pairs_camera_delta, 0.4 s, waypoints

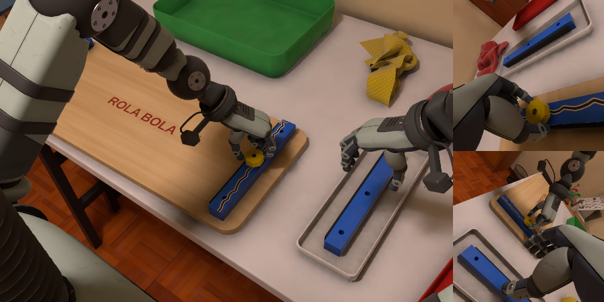R 212 33 701, 8 66 75, -80 -41 44, 58, tips 13 4 105, 18 75 105, 3 75 105, -10 75 102. L 50 7 873, 8 67 74, -100 3 8, 23, tips 12 -15 105, 13 -63 105, 6 -37 60, -9 -34 55. Base. Camera 1485, -8 -66 -75

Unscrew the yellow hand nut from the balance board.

R: position x=+0 y=+0 z=+0 grip=+1 thumb thumb_x=+0 thumb_y=-1 thumb_z=+0 index index_x=+0 index_y=-1 index_z=+0 middle middle_x=+0 middle_y=+0 middle_z=+0 ring ring_x=+0 ring_y=-1 ring_z=+0 | L: position x=+0 y=+0 z=+0 grip=-20 thumb thumb_x=+1 thumb_y=-14 thumb_z=-2 index index_x=+1 index_y=+12 index_z=-2 middle middle_x=+0 middle_y=+0 middle_z=-1 ring ring_x=+0 ring_y=-1 ring_z=-2
